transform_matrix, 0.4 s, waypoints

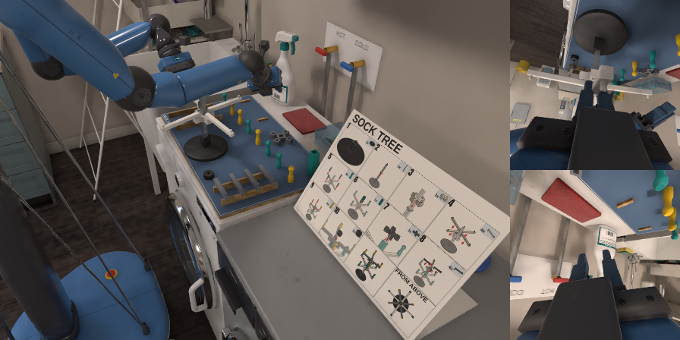R 722 -7 1020, 60 49 -64, -77 58 -27, 26. L 469 51 1028, 16 -66 -73, 97 24 0, 11. Base. Camera 174 -983 1570, 35 71 -62, 90 -44 0
right matrix: -0.238 -0.767 0.596 0.722 -0.654 0.580 0.485 -0.007 -0.718 -0.274 -0.640 1.020; gripper: 0.026
left matrix: -0.177 0.971 0.160 0.469 0.713 0.239 -0.659 0.051 -0.678 -0.003 -0.735 1.028; gripper: 0.011
base: 0.000 0.000 0.000

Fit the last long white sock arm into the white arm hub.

left matrix: -0.179 0.969 0.168 0.468 0.702 0.246 -0.669 0.052 -0.690 -0.002 -0.724 1.023; gripper: 0.000
